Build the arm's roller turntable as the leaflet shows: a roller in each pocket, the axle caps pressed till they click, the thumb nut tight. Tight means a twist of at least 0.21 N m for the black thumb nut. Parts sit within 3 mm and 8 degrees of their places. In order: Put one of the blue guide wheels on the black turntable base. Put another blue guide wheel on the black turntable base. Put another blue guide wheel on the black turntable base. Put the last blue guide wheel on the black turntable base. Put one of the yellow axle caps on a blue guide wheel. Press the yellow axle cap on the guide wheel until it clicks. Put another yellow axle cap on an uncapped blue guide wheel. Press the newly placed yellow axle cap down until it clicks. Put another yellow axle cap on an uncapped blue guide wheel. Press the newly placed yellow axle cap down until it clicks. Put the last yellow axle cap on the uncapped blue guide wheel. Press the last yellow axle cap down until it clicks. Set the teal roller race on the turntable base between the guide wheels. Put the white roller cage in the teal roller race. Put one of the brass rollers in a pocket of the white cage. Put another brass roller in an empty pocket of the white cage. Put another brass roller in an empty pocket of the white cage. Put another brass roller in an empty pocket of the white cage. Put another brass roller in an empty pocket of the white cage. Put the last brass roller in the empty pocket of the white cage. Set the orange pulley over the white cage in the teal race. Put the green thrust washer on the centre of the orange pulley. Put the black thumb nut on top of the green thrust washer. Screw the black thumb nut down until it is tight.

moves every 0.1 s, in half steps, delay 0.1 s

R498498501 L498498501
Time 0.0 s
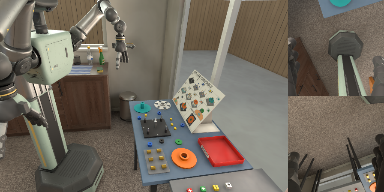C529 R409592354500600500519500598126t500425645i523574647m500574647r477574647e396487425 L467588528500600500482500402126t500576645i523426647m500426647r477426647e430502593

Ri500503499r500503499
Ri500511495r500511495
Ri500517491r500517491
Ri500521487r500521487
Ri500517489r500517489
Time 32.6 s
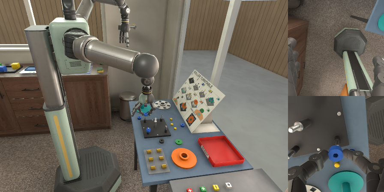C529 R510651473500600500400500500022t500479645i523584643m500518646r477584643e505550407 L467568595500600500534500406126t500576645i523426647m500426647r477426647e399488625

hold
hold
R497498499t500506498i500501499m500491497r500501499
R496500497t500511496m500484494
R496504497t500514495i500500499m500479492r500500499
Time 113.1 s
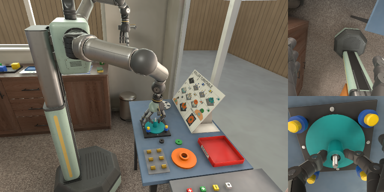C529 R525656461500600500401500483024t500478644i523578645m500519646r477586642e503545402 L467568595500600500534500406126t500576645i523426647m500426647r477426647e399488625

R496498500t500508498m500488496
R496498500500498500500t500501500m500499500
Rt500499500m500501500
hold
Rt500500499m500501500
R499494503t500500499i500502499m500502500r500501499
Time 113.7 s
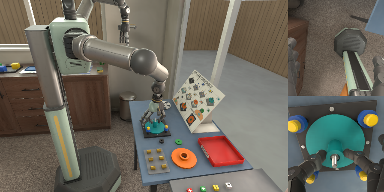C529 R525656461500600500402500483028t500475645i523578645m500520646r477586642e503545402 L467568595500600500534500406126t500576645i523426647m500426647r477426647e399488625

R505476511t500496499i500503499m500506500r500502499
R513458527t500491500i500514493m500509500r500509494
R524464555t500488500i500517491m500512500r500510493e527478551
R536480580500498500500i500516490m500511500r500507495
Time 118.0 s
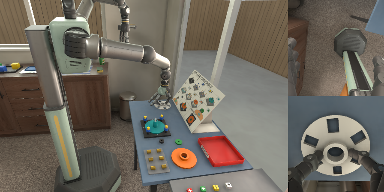C529 R545665532500600500404500473041t500469645i523599632m500528646r477602629e507558478 L467568595500600500534500406126t500576645i523426647m500426647r477426647e399488625

R497496493i500494505m500482495r500494505
R493480477t500514497i500494505m500481495r500494505
R487460455500502500500i500493505r500494505e526464439
R481450429i500495503r500493505e532452414
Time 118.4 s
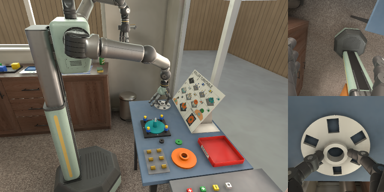C529 R544662529500600500404500474038t500470644i523593637m500527646r477595636e510554470 L467568595500600500534500406126t500576645i523426647m500426647r477426647e399488625

R475452407500504500500m500481494
R474456399
R473460398501504502500i500503498r500496502
R472460400501504502500r500496502
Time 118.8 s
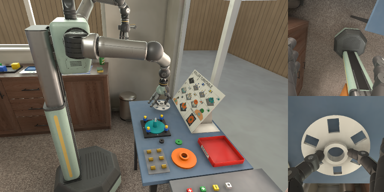C529 R538653509500600500403500476038t500471645i523585643m500527646r477589640e514545445 L467568595500600500534500406126t500576645i523426647m500426647r477426647e399488625

R473462402498504501500r500495503
R473462402498504501500r500495503
R473462402500504500500
R471462398500504500500
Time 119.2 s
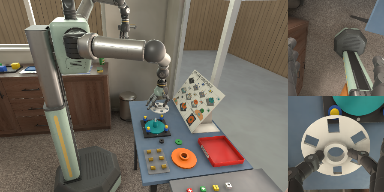C529 R533645488500600500402501479038t500471645i523586642m500527646r477583643e511540422 L467568595500600500534500406126t500576645i523426647m500426647r477426647e399488625

R473468398499504503500e466480410
R474488404499504503500e464490420
R475512412498504501500e464506431
R483536442e480518463
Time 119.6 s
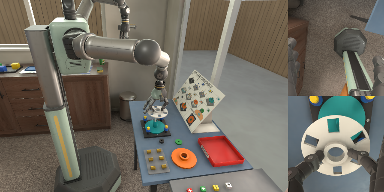C529 R527641466500600500402500482038t500471645i523586642m500527646r477582644e503538402 L467568595500600500534500406126t500576645i523426647m500426647r477426647e399488625

R493546477e498522496
R496532497e505514506
R498512501
R498498501
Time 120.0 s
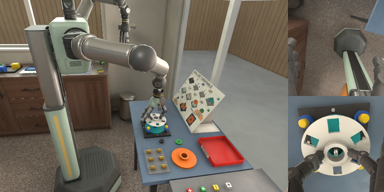C529 R526649461500600500401500483038t500471645i523586642m500527646r477582644e502541401 L467568595499600500534500406126t500576645i523426647m500426647r477426647e399488625

hold
hold
hold
hold
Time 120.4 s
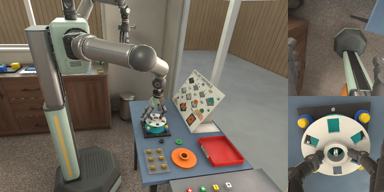C529 R526648461500600500401500483038t500471645i523586642m500527646r477582644e502541401 L467568595500600500534500406126t500576645i523426647m500426647r477426647e399488625

R499498503
hold
hold
hold
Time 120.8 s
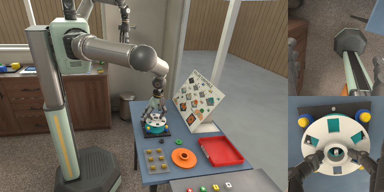C529 R526648462500600500401500483038t500471645i523586642m500527646r477582644e502541402 L467568595500600500534500406126t500576645i523426647m500426647r477426647e399488625

R497500499
R496504502
R496506502
R497508499
R497508499
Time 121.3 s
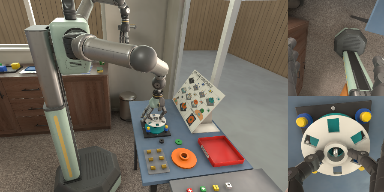C529 R526650462500600500401500483038t500471645i523586642m500527646r477582644e503542402 L467568595500600500534500406126t500576645i523426647m500426647r477426647e399488625

R497508499
R497508499
R498508501
R498508501
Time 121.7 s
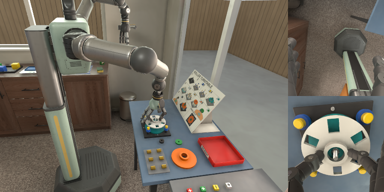C529 R525652462500600500401500483038t500471645i523586642m500527646r477582644e503543402 L467568595500600500534500406126t500576645i523426647m500426647r477426647e399488625

R497508499
R497508499
R497508499
R497508499
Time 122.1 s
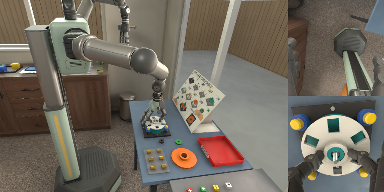C529 R525654462500600500401500483038t500471645i523586642m500527646r477582644e503544403 L467568595500600500534500406126t500576645i523426647m500426647r477426647e399488625

R498508501
R498508501
R498508501
R497508499
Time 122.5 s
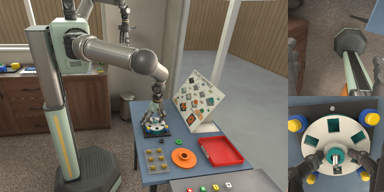C529 R526657462500600500401500483038t500471645i523586642m500527646r477582644e503545404 L467568595500600500534500406126t500576645i523426647m500426647r477426647e399488625

R497508499
R497508499
R497508499
R497508499
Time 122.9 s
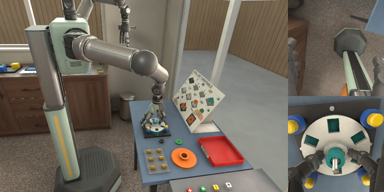C529 R525659462500600500401500483038t500471645i523586642m500527646r477582644e504547404 L467568595500600500534500406126t500576645i523426647m500426647r477426647e399488625

R500508500
R500506500
R497502499
hold
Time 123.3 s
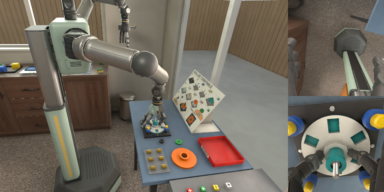C529 R525661462500600500401500483038t500471645i523586642m500527646r477582644e504547404 L467568595500600500534500406126t500576645i523426647m500426647r477426647e399488625

hold
Rt500510498i500502499m500485496
Rt500503499i500501500m500495499
Rt500499500m500501500
R498500501
Rt500499500m500501500
R497494499m500501500
R496470495500504500500t500497500i500502499m500503500r500501499
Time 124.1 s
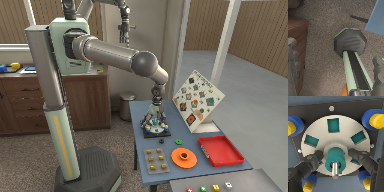C529 R525660462500600500401500483043t500469645i523586642m500529646r477582644e504547404 L467568595500600500534500406126t500576645i523426647m500426647r477426647e399488625

R493444490500508500500t500494500i500507495m500506500r500508495
R485444474500518500500t500495500i500506496m500505500r500512492e481470465
R475458457500530500500i500510493r500513491
R469478449500536500500i500508494r500513491
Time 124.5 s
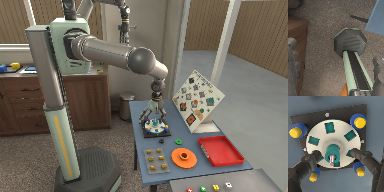C529 R522650456500600500400500497052t500464645i523592638m500534646r477592637e499542396 L467568595500600500534500406126t500576645i523426647m500426647r477426647e399489625

R468496447500538500500r500509493
R470504448500536500500i500504496r500507495
R471504449500536500500i500504496
R471504449500536500500r500504496
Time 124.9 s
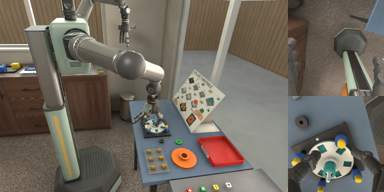C529 R516650445500600500403500525053t500464645i523596635m500534646r477600632e490543385 L467568595500600500534500406126t500576645i523426647m500426647r477426647e399489624

R470504448500536500500i500503497
R474504446500538500500
R479504448500538500500r500503498
R487504446498536501500
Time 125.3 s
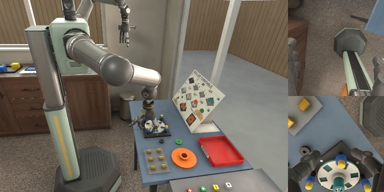C529 R511651433500600501414500552053t500464645i523595636m500534646r477600632e479545376 L467568595500600500534500406126t500576645i523426647m500426647r477426647e399489625

R495504444498536501500r500503497
R503504445499536498500i500505496
R506504444499536498500
R510504442500536500500
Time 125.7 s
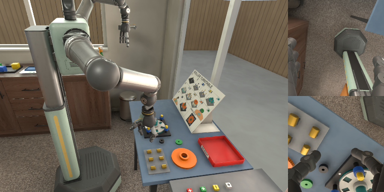C529 R511653421500600500432500573053t500464645i523597634m500534646r477603629e470546370 L467568595500600500534500406126t500576645i523426647m500426647r477426647e399489624

R510504442500536500500i500504497
R510502442500536500500i500504496
R511502444500536500500i500503497
R511506444499538498500
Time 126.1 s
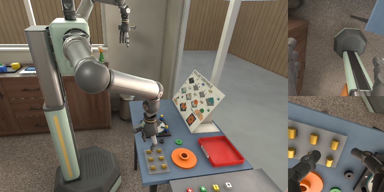C529 R514654408500600501455499589053t500464645i523601630m500534646r477603629e464546367 L467568595500600500534500406126t500576645i523426647m500426647r477426647e399489624

R510508446497536499500
R508514456498528501500
R505518469500520500500
R501512484
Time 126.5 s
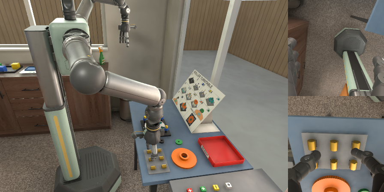C529 R517657398499600500476500597053t500464645i523602629m500534646r477603629e462546366 L467568595500600500534500406126t500576645i523426647m500426647r477426647e399489624

R498502496499502498500
hold
hold
R498498501500500500500
